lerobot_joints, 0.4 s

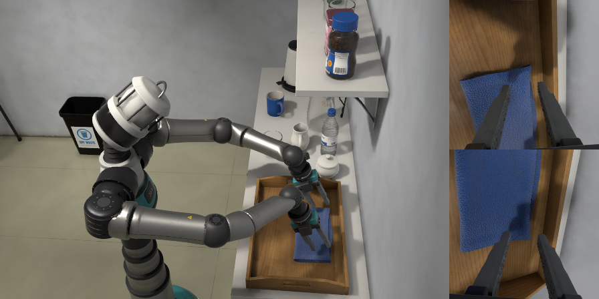R joints 80 3 -93 51 -117 65 -33, 599 14 66, 43 -1 -90, 90 -2 43, 39. L joints 67 34 -69 68 57 -68 -58, 603 201 66, 43 -1 -90, 90 -2 43, 40. Torso joints 231. Camera 507 -996 1285, -14 76 -63, 99 13 -7
{"right_j1.pos": 79.5, "right_j2.pos": 2.9, "right_j3.pos": -92.9, "right_j4.pos": 51.2, "right_j5.pos": -117.1, "right_j6.pos": 65.4, "right_j7.pos": -33.4, "right_grip.pos": 49, "left_j1.pos": 67.2, "left_j2.pos": 33.5, "left_j3.pos": -68.8, "left_j4.pos": 67.8, "left_j5.pos": 56.6, "left_j6.pos": -68.2, "left_j7.pos": -58.2, "left_grip.pos": 49, "t1.pos": 230.8}

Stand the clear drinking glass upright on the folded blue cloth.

{"right_j1.pos": 86.6, "right_j2.pos": 3.6, "right_j3.pos": -87.4, "right_j4.pos": 48.6, "right_j5.pos": -104.9, "right_j6.pos": 79.5, "right_j7.pos": -42.6, "right_grip.pos": 49, "left_j1.pos": 76.0, "left_j2.pos": 32.0, "left_j3.pos": -66.6, "left_j4.pos": 63.5, "left_j5.pos": 65.6, "left_j6.pos": -85.5, "left_j7.pos": -63.9, "left_grip.pos": 49, "t1.pos": 230.9}
